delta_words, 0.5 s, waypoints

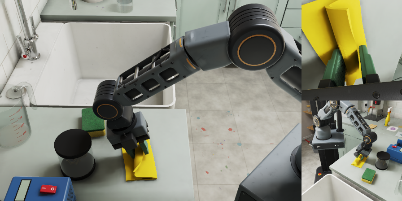R -29 676 566, 33 94 3, 94 -33 11, 26. Camera 709, 0 67 75, 100 -1 0

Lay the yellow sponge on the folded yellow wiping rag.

R left 10 up 13 near 1 tipaway 0 open 19
